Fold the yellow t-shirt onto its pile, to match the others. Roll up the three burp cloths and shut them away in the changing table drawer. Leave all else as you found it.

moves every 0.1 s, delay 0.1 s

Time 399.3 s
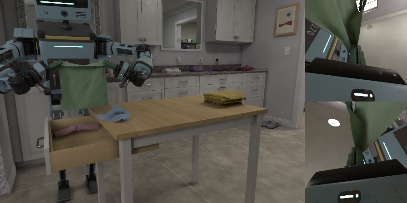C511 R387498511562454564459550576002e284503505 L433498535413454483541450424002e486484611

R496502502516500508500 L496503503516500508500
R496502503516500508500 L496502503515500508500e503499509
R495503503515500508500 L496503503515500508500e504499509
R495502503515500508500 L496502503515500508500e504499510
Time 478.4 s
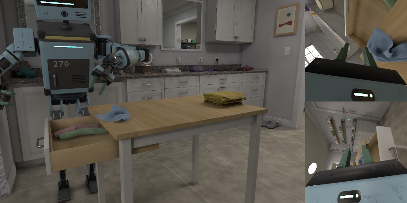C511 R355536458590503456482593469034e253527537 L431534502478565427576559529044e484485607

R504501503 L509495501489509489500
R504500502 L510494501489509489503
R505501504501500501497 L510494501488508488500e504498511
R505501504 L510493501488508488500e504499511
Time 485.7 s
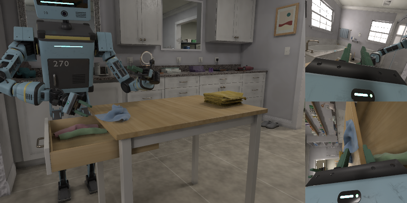C511 R421562503589531468461590479041e298523516 L470506543437466430425500566030e454542638

R512510499500499500505
R512510499
R512509499500500500496
R511508499
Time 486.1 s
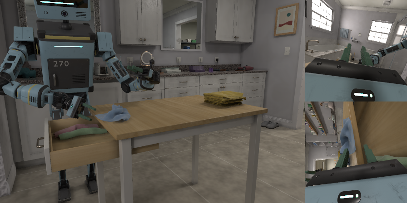C511 R427567502590531468461590478042e304526518 L470506543437466430425500566030e454542638

R511506499
R509505500
R507504500
R504504500
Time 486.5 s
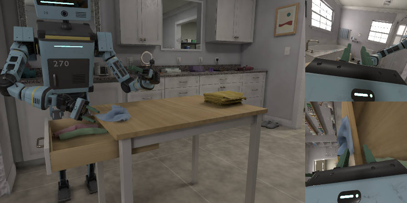C511 R431569502590531468461590479042e308528520 L470506543437466430425500566030e454542638

R502503500
R501503500
hold
R499502499
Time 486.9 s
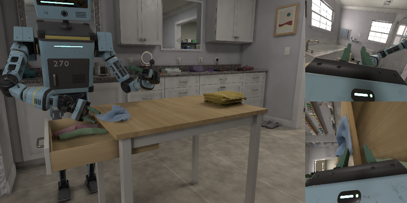C511 R431569502590531468462590479042e309528521 L470506543437466430425500566030e454542638

R498502498500500500500
R497502498
R496502497
R495502497
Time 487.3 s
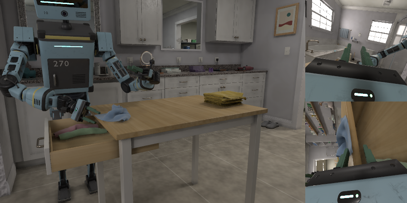C511 R431569501590530468462590479043e308529521 L470506543437466430425500566030e454542638

R495502497
R496502497
R497502498
hold
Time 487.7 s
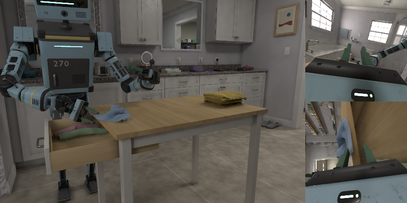C511 R429569500590530468462590479043e307529521 L470506543437466430425500566030e454542638

hold
hold
R499500499500500501493
R499498499500500501487
R498499498
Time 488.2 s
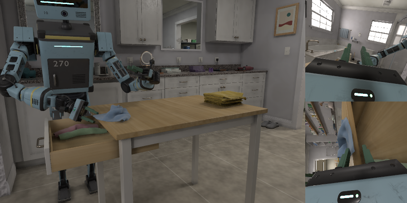C511 R429568500590530469462590478031e306528520 L470506543437466430425500566030e454542638

R498500498500501501492
R499498498
R499499498500500501492
R500498499
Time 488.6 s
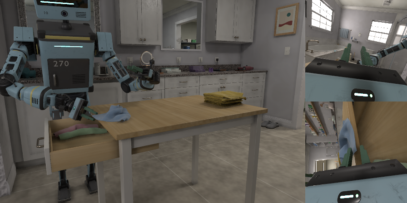C511 R429567500590530468462590479017e306527519 L470506543437466430425500566030e454542638

R500500500500500501494
R501498500
R500499500500500501496
R500498500
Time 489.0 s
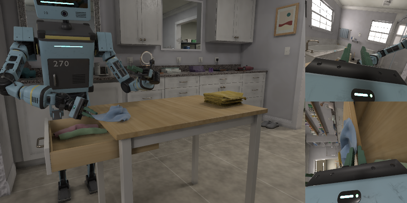C511 R429565500590531468462590478006e306526518 L470506543437466430425500566030e454542638

R501499500
R501498500500500500495
hold
R502499501
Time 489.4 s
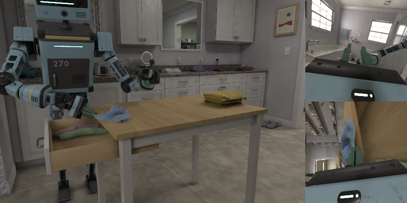C511 R429565500590530468462590478002e306525518 L469506543437466430425500567030e454542638

hold
hold
R502497501499499501500
R502493501498498501500
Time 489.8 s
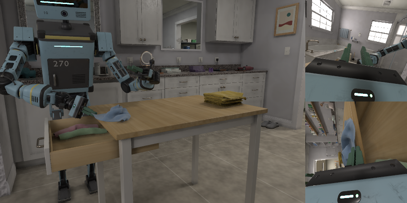C511 R429564500590531468461589478002e307524517 L470506543437466430425500566030e454542638

R502489501497497501500
R501489501497497502500
R501489501497497502500
R501488501497496502500
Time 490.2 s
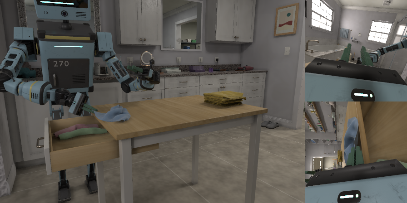C511 R430560501590532471460587472002e307519513 L470506543437466430425500566030e454542638

R501487502496496503500
R501486501496496503500
R502485501496496502500
R502485501495496503500
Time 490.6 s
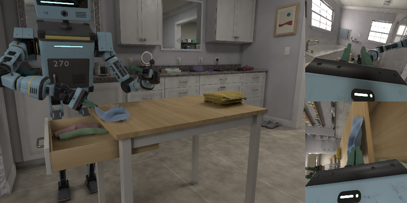C511 R431554501591533474459584465002e307512509 L470506543437466430425500566030e454542638

R502484503495495503500
R502484503494494504500
R503483503493493504500
R503481503492492505500
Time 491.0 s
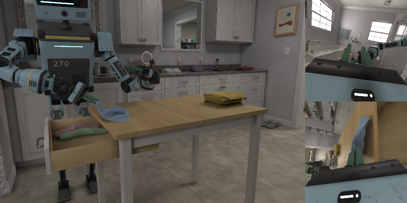C511 R432546502591536479458578453002e309501504 L470506543437466430425500566030e454542638

R503480505491491506500
R503479506491491506500
R503479506490490506500
R503477506489489507500
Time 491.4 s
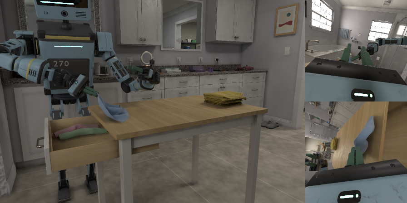C511 R433537505590541486460566437002e313485500 L470506543437466430425500566030e454542638

R502476505489489507500
R502476506489489507500
R502476506488489507500
R501476505488489508500
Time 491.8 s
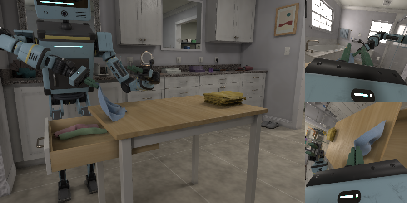C511 R434527507587548493466550420002e319464500 L470506543437466430425500566030e454542638

R500476504489489508500
R500476504489489507500
R499475504489489507500
R497474504489489507500
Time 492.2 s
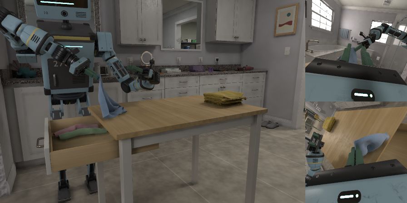C511 R433516509582557498476532408002e324442507 L470506543437466430425500566030e454542638

R496473504489489507500
R496473504489489507500
R495472503488489507500
R494471503488489507500
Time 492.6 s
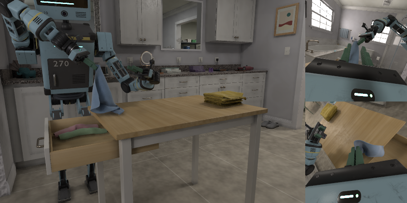C511 R431504510576565501490513401002e327424519 L470506543437466430425500566030e454542638

R494470503488489507500
R494470503489489507500
R493470503489489507500e497477523
R492472503490490507500e493483516
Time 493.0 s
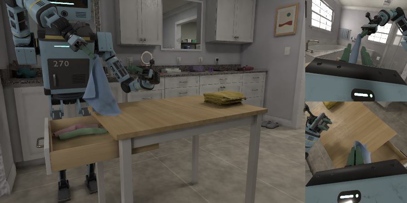C511 R428491512569572501506495400002e327412530 L470506543437466430425500566030e454542638

R493473501490490506500e489489508
R493473501491491505500e486495500
R493474501492492505500e484498495
R493476501493493505500e486499494
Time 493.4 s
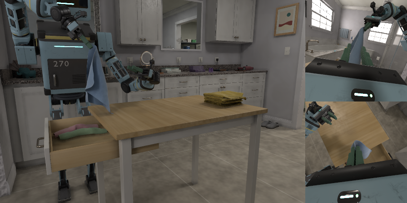C511 R425479512563578499521483404002e321408531 L470506543437466430425500566030e454542638

R493477501493494504500e488499495
R494478500494494503500e489500496
R493478500494494503500e490500497
R493479500494494503500e491500497
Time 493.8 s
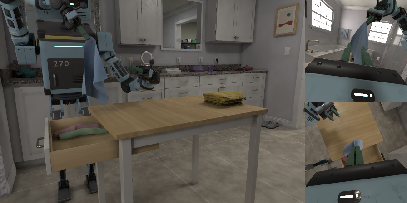C511 R422468513558581497531474409002e316408529 L470506543437466430425500566030e454542638

R493478500495495503500e492501497
R494480501496495503500e494502496
R494481500496496503500e494503495
R494482500496496503500e495503495
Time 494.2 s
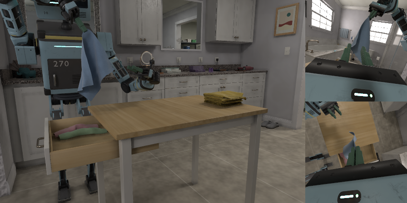C511 R419460513555583495538470413002e313409528 L470506543437466430425500566030e454542638

R494484500496496503500e496504494
R495485499496496502500e497504494
R496488499497497502500e498504496
R497491500497498501500e499503497
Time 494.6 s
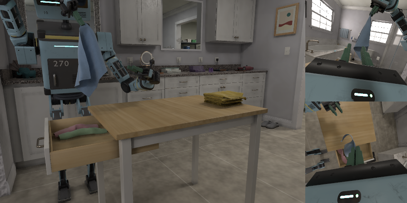C511 R417453512553585494544467417002e311410526 L470506543437466430425500566030e454542638

R499495500498499501500
hold
hold
hold
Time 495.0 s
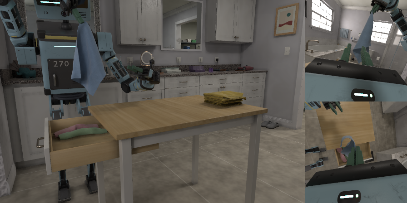C511 R416452512552585492545465418002e312411525 L470506543437466430425500566030e454542638

hold
hold
hold
hold
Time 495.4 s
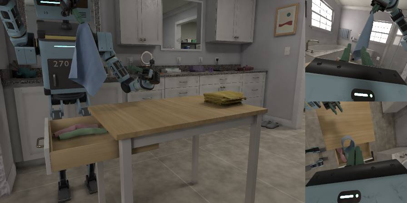C511 R416452512552585493545465418002e312411525 L470506543437466430425500566030e454542638

hold
hold
hold
hold
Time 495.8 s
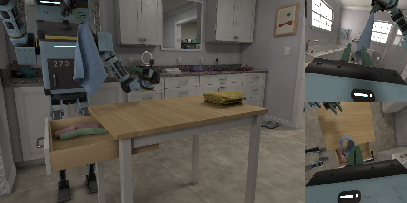C511 R416452512552585493545465418002e312411525 L470506543437466430425500566030e454542638

hold
hold
hold
hold
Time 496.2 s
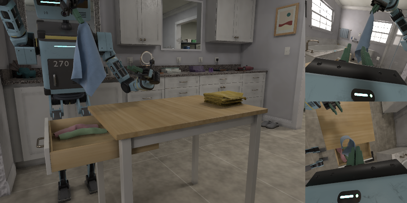C511 R416452512552585493545465418002e312411525 L470506543437466430425500566030e454542638

hold
hold
hold
hold
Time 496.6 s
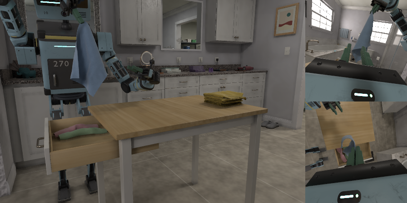C511 R416452512552585493545465418002e312411525 L470506543437466430425500566030e454542638

hold
hold
hold
hold
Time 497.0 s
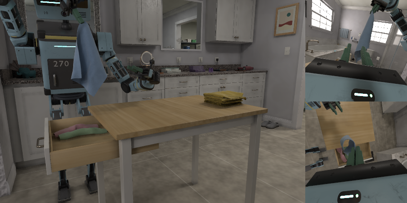C511 R416452512552585493545465418002e312411525 L470506543437466430425500566030e454542638

hold
hold
hold
hold
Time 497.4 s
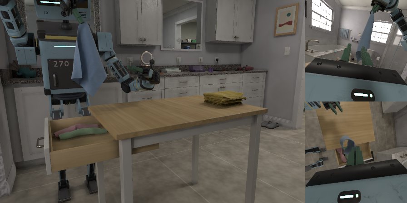C511 R416452512552585493545465418002e312411525 L470506543437466430425500566030e454542638

hold
hold
hold
hold
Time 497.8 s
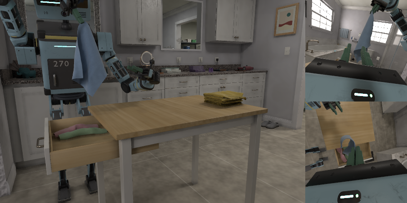C511 R416452512552585493545465418002e312411525 L470506543437466430425500566030e454542638

hold
hold
hold
hold
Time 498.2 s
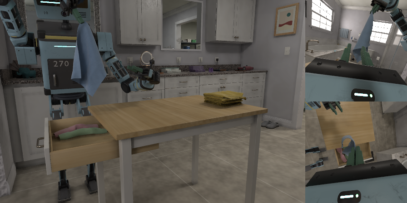C511 R416452512552585493545465418002e312411525 L470506543437466430425500566030e454542638

hold
hold
hold
hold
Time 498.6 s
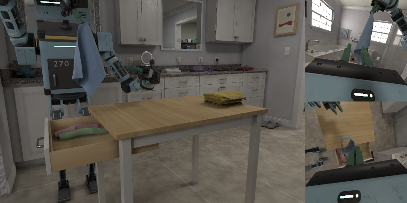C511 R416452512552585493545465418002e312411525 L470506543437466430425500566030e454542638

hold
hold
hold
hold
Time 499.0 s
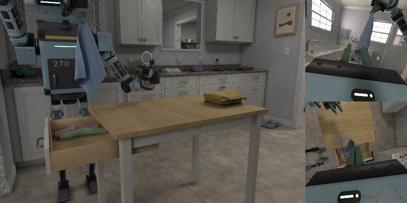C511 R416452512552585493545465418002e312411525 L470506543437466430425500566030e454542638

hold
hold
hold
hold
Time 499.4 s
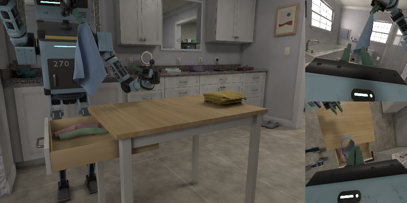C511 R416452512552585493545465418002e312411525 L470506543437466430425500566030e454542638

hold
hold
hold
hold
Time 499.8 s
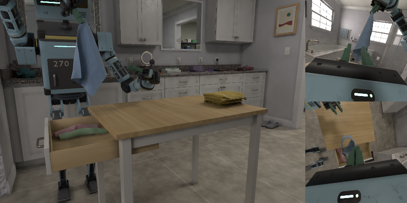C511 R416452512552585493545465418002e312411525 L470506543437466430425500566030e454542638

hold
hold
hold
hold
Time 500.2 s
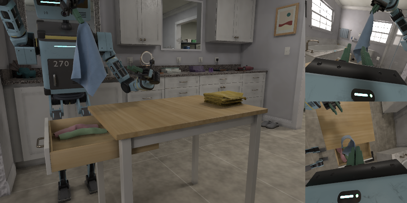C511 R416452512552585493545465418002e312411525 L470506543437466430425500566030e454542638

hold
hold
hold
hold
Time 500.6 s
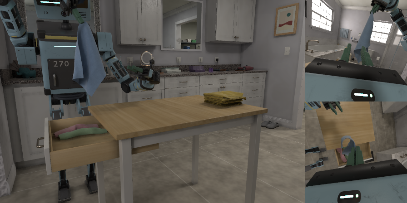C511 R416452512552585493545465418002e312411525 L470506543437466430425500566030e454542638

hold
hold
hold
hold
R499500500500501500500 L498500499499499500500
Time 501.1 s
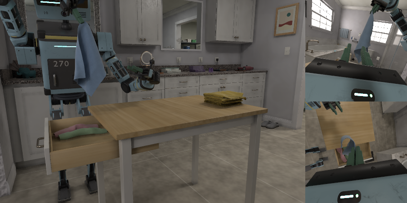C511 R416452512552585493545465418002e312411525 L470506543437466430425500566030e454542638

R499500500500503500500e498501499 L496501499
R499500500500504500500e498502498 L495501498500498501500
R499500500500504500500e499501498 L495501497500498501500
R499500500500504500500e498501499 L495501498
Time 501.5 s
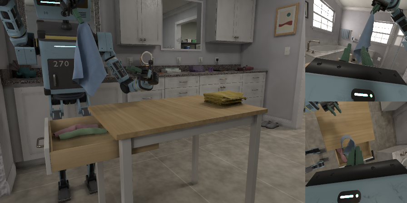C511 R416452512551585490540465415002e311411525 L468506542440465428424500565030e452543639

R498501501500505500500e498501499 L494501498500498500500
R498501500500506500500e499500500 L493501497
R498499500500506500500e499499501 L493501497499498500500
R498500500500507500500e499499501 L493502497
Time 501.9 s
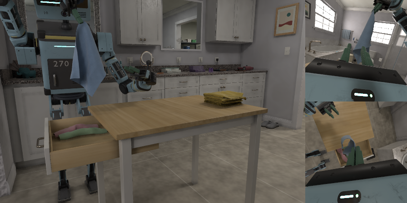C511 R415452512550585486533466412002e311411525 L465506541441465427422500563030e449545639

R498500500500509500500e499498502 L493502497499498501500
R497500500500510500500e500498502 L492501497
R497500500500512500500e501500501 L492502497500498500500
R497500499500513500500e502500500 L492502497500498500500
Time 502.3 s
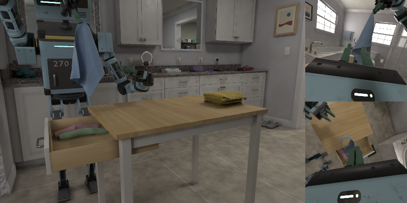C511 R414452512548585478519466408002e311411525 L462507540444464426420500560030e446546639

R497501499499514500500e503500501 L491502497499498500500
R496501498499516500500e504499502 L491501496499498500500
R496501498500516500500e505500501 L491502496500498501500
R496499499500516500500e506500501 L491501496500498501500
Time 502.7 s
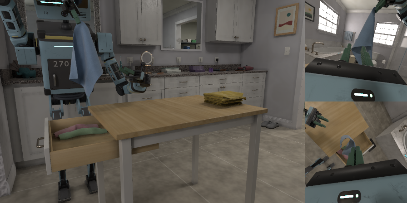C511 R412452512542585467498465406002e313410526 L458508538446463424418500558030e443548640

R495501499500517500500e508501501 L491502496500498500500
R495501500500517500500e508501501 L491502496499498500500
R496501500500516500500e509502501 L491502497499498500500
R496500499500516500500e510503500 L490501497500498501500
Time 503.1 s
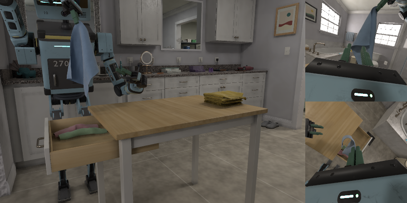C511 R410453511532585458474465410002e316411526 L454509536449462423417501555030e439549640

R496500499500516500500e510504499 L491501496500498501500
R495500499500515500500e510505499 L491501496499498500500
R495501499500515500500e511506498 L491502496499497500500
R495501499500516500500e512506498 L490501497
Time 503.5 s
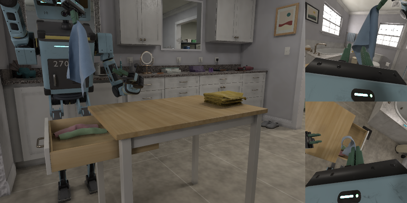C511 R408453511522585452454466418002e320413525 L450509534452461422415500552030e435551640

R495500500500517500500e513505499 L489501497500498500500
R495501500500517500500e513506500 L488503496500497501500
R495500500500517500500e512503503 L487502495499497501500
R495500500500517500500 L487501495499497500500
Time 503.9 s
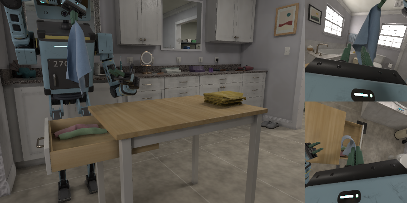C511 R406453511507585448432466435002e326416525 L444510532456460420413500549030e430552640

R495500500499516500500 L487501496499496500500
R495501500500516501500 L485502496500496500500
R495500500500515500500 L484502495500497500500
R496500500500513500500 L485502495499497500500
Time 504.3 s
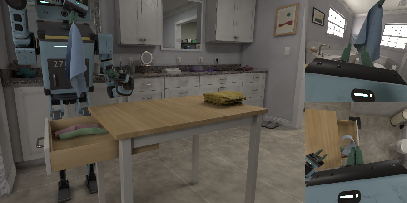C511 R404453511496585447420466450002e330415529 L438511531459460418410500544030e424554641

R496500500500512500500 L485501495499496501500
R497500500500511500500 L485502496499496501500
R498501500500509500500 L484502496499497500500
R498501500500507500500 L485502496500496500500e482501499
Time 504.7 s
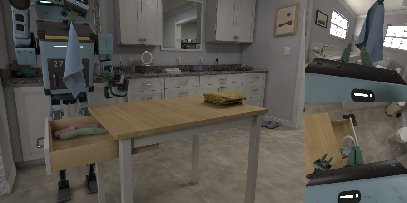C511 R403453511488585449413466464002e333415530 L431511528464458417408500539030e417555641

R498500500500506500500 L486502496500496500500
R498500500500505500500 L486502496499497500500
R499500500500504500500 L487501496499497500500
R499500500500504500500 L488501497500497501500
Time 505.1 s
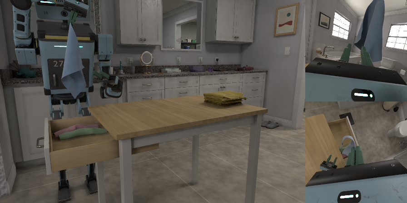C511 R402453511484585450410466471002e334415531 L425512527469457415406501534030e409555640

R499500501500504500500 L489501497500497501500
R499500501500504500500 L491501497500497500500
R499500500500503500500 L491501498499498500500
R499500499500502500500 L493501498499498500500
